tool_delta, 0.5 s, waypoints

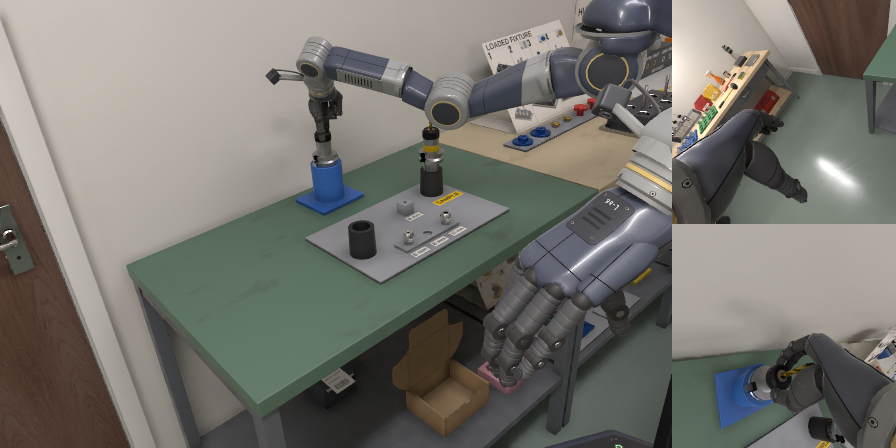R -78 471 1333, 0 100 0, 5 0 100, 34, tips 14 21 124, 24 70 125, 7 71 125, -9 40 61, -21 39 54. L 159 333 373, 0 100 0, 97 0 22, 96, tips 15 12 123, 21 -106 124, 4 -106 125, -13 -107 122, -28 -104 102. Base. Camera 660, -5 48 88, 100 9 0

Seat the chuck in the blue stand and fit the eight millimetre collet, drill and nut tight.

R499501499500500453520t501490500i500511500m500511500r500500503l500500503 L500501500500500500500 B500500500
